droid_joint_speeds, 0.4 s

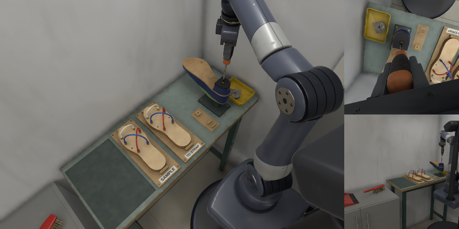R joints 28 11 64 -1 105 122, 389 -177 327, -1 -1 -100, -49 87 -1, 29. Torso joints 427. Base. Camera 56 363 884, 43 -35 -83, -70 -71 -7

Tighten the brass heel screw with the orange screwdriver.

[-0.01, 0.01, -0.06, 0.00, 0.05, -0.25, 1.00, 0.001, 0.000, 0.000, 0.000]
